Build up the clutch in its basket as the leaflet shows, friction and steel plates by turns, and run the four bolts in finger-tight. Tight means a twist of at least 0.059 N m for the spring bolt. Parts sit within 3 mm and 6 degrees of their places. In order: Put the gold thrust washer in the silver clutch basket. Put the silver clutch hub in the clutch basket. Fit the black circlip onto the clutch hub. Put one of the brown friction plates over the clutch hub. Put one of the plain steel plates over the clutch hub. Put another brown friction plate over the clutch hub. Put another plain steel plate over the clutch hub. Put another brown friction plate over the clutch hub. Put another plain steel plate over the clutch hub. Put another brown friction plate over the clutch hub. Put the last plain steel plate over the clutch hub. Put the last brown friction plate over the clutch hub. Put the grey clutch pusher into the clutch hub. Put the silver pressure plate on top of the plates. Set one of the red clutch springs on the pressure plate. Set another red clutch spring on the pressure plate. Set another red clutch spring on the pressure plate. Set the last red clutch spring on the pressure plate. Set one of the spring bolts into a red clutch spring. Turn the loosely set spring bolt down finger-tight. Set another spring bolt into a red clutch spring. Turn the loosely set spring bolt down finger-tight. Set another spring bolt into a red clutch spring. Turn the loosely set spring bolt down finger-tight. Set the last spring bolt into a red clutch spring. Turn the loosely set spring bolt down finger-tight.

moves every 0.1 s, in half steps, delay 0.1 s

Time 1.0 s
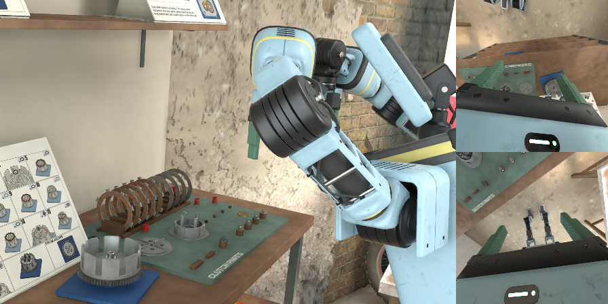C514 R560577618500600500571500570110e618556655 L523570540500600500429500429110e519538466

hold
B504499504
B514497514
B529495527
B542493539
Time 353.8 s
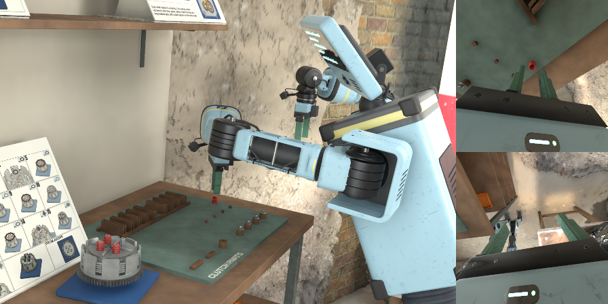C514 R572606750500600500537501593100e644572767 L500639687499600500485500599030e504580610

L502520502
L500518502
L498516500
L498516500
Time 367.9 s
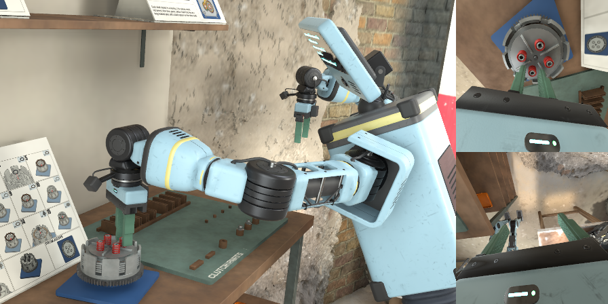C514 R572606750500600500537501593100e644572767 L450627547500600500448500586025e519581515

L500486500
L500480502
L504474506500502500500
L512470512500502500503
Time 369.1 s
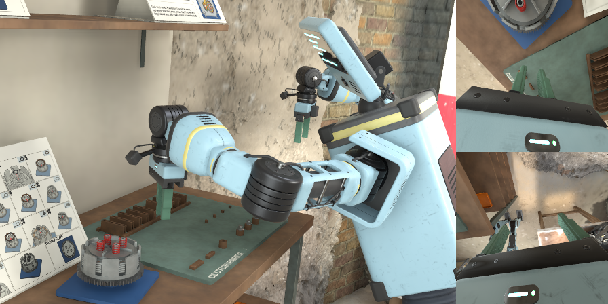C514 R572606750500600500537501593100e644572767 L468617566499600499462500592023e521580513

L570508580500516498500
L568512581500514500496
Re500502500 L566516581502514500500e473486531
L566518583502514498500
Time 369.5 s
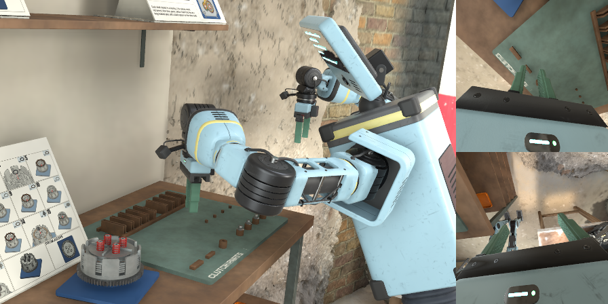C514 R572606750500600500537500593100e644573767 L486618585499600499475501597022e517579517

L564520583500512498500
L564522583500512498500
L564522581502512500500e463486563
L564520581502512500500
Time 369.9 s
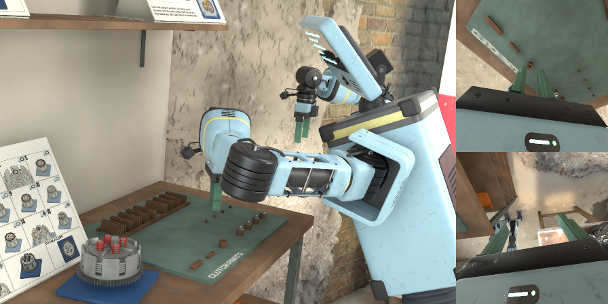C514 R572606750500600500537500593100e644573767 L500623603500600499484501599023e509576527

L558520573500510500500
L553526565500510498500
L539530549
L525532535502504500500
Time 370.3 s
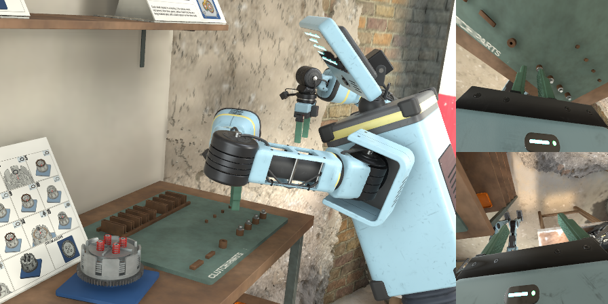C514 R572606750500600500537500593100e644573767 L513628619499600499492501600023e501574543

L516532522
L510532514
L506524510e496504512
L504516506
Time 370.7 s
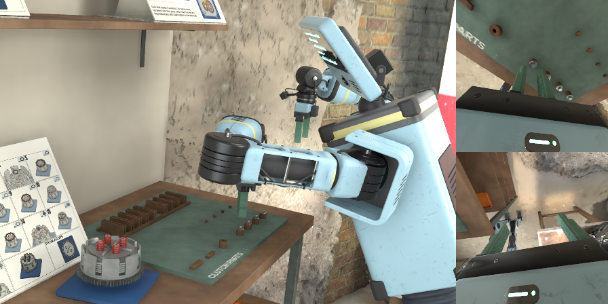C514 R572606750500600500537500593100e644573767 L517635625499600500494500600023e499577550

hold
hold
L500500500
hold
hold
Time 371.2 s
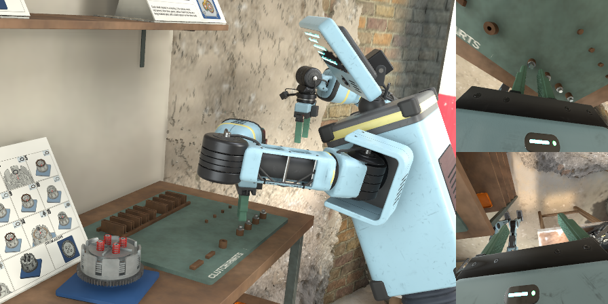C514 R572606750500600500537500593100e644573767 L517637625499600500494500600023e498577551

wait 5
L500504500
L498508498
L498512498
L498514498
L498516498
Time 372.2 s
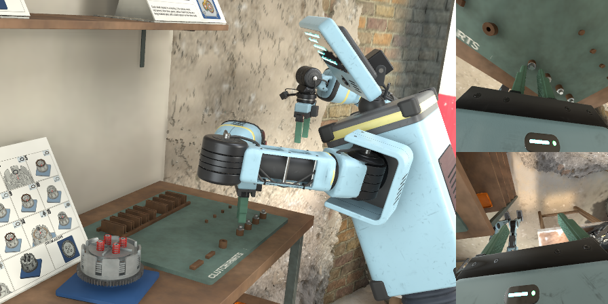C514 R572606750500600500537501593100e644573767 L517638625499600500494500600023e498578551

L498516500
L500514500
L500510500
L500508500
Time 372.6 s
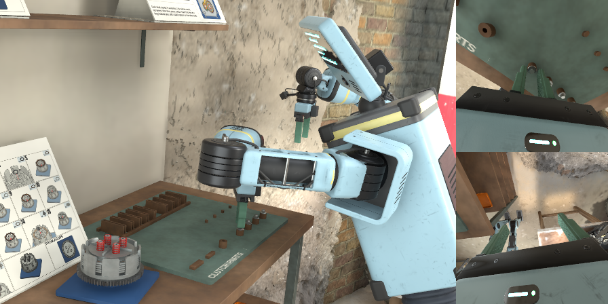C514 R572606750500600500537501593100e644573767 L517642625500600500494500600023e498580551

L500506500
hold
hold
hold
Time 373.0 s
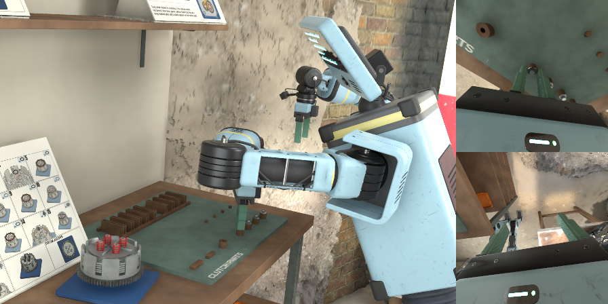C514 R572606750500600500537501593100e644573767 L517643625499600500494500600023e498580551

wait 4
L500502500500500500493
L500504500
L500504500
hold
hold
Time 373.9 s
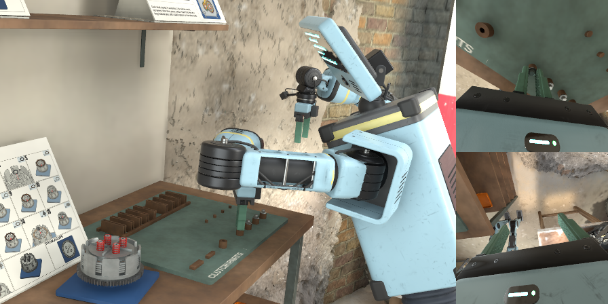C514 R572606750500600500537501593100e644573767 L517643625499600500494500600016e498581551

L500500500500500500485
hold
hold
hold
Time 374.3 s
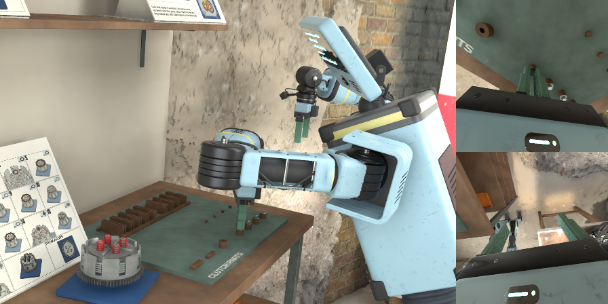C514 R572606750500600500537501593100e644573767 L517643625499600500494500600009e498581551

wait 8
L500496500
L500492500
L500488500
L500482500
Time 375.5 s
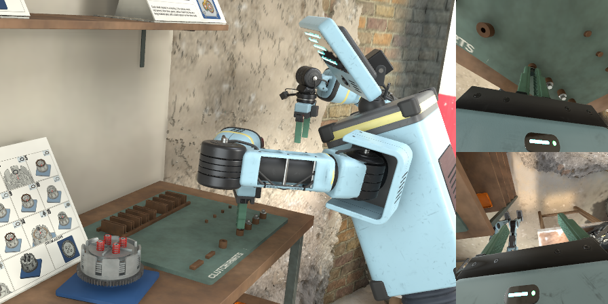C514 R572606750500600500537501593100e644573767 L517642625500600500494500600009e498580551

L500476500
L498472498500498500500
L494468494500494500500
L484462482500486500500
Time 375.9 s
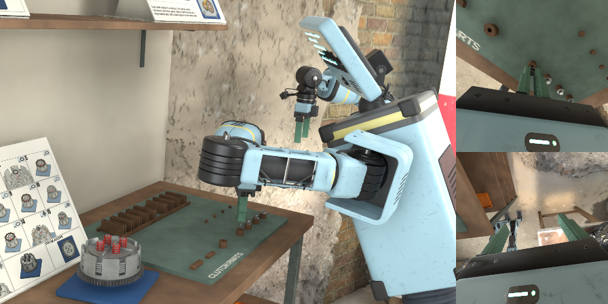C514 R572606750500600500537501593100e644573767 L517637625499600500493500600009e499578550

L475460471500478500500
L469458463500472498500e519480456
L465456459500466500500
L463456455498464500500
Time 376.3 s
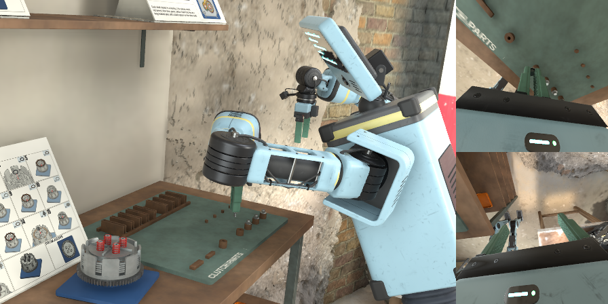C514 R572606750500600500537501593100e644573767 L511628618500600500475500597009e502575543

L463458455498466500500
L461462457500466500500
L461472457500464500500
L461482457500464500500
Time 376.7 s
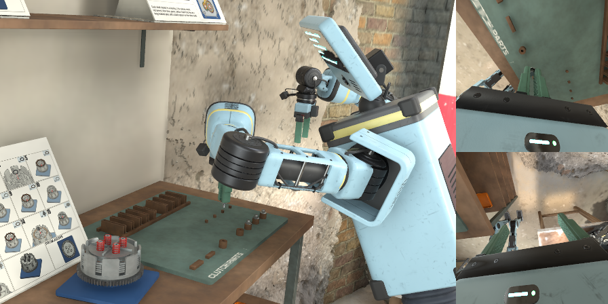C514 R572606750500600499537501593100e644573767 L503619609500600500451500587009e507573533

L459488459498466500500
L457492461498466500500
L457492459500466500500
L457492459500464502500
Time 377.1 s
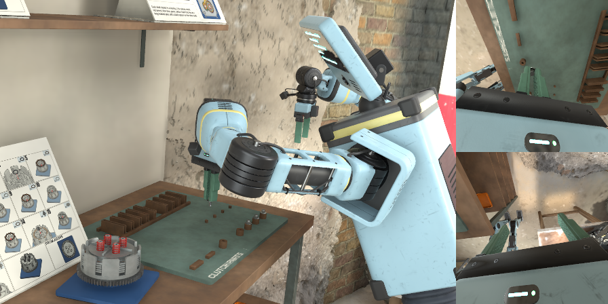C514 R572606750500600499537501593100e644573767 L494617600500600500429501571009e510574527

L457492459500464502500
L459492459500466500500
L459492459500466500500
L457492459498464500500e512496486
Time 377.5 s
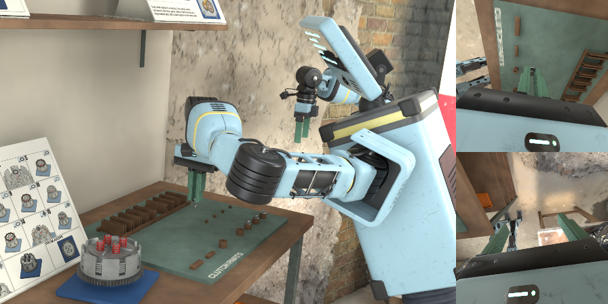C514 R572606750500600499537501593100e644573767 L485615591500600500413500550009e514576522

L457492459498464500500
L457492461500466500500
L459494461500466500500
L459494459500466502500
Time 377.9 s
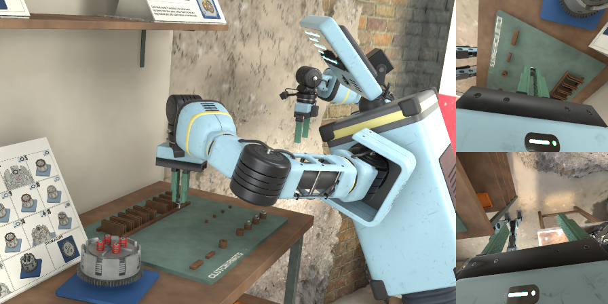C514 R572606750500600500537501593100e644573767 L476613583501600500404501528009e516576519

L459498461500466502500
L459500461500466500500
L459500461498464500500
L459500463498464500500
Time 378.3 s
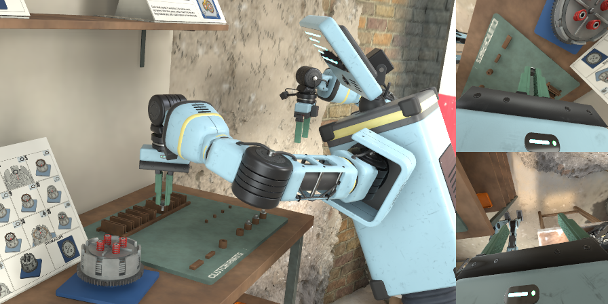C514 R572606750500600500537501593100e644573767 L466613573500600500400500499009e517576518

L459500465500466500500
L457500463500466502500
L459500461500466502500
L459500463500466500500
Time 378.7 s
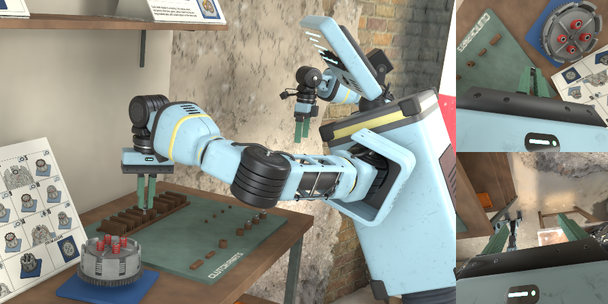C514 R572606750500600500537501593100e644573767 L457613565500600500404500473009e516577519

L459500463500464500500
L459500463498464502500e494490512
L461502463498468502500
L465502467500472500500
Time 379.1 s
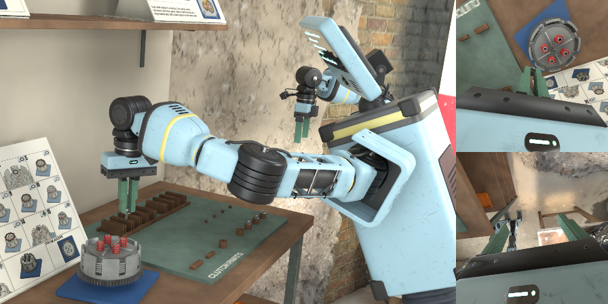C514 R572606750500600500537500593100e644573767 L448613557500600500414500449009e514576521

L469506469500476500500
L475512473500482500500
L482514478500488502500
L488516486500494502500
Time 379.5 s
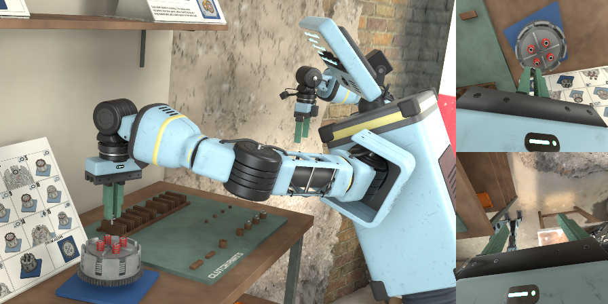C514 R572606750500600500537500593100e644573767 L442615551501600500424501436009e512575524

L492514490500496500500
L496512496
L500508500
hold
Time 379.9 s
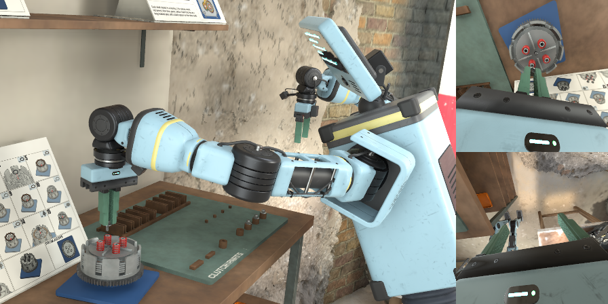C514 R572606750500600500537501593100e644573767 L441618549501600500425500434009e512576524

hold
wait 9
L500502498
L500504498
L500504498
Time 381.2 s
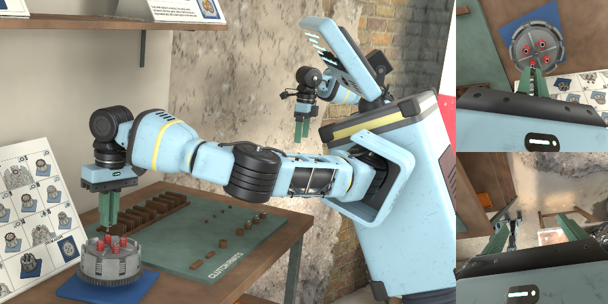C514 R572606750500600500537501593100e644573767 L441618549500600500425500434009e512576524

L500506498
L500506498
L500506500
hold
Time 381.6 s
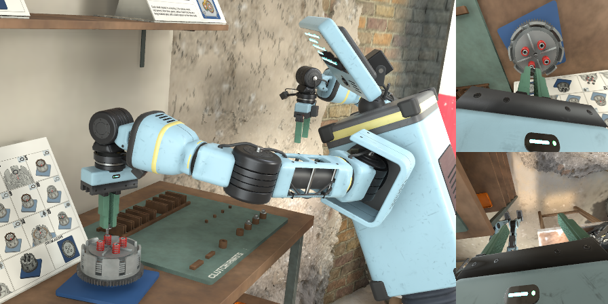C514 R572606750500600500537501593100e644573767 L441619549500600500425500434009e512577523

L502502500
hold
hold
hold
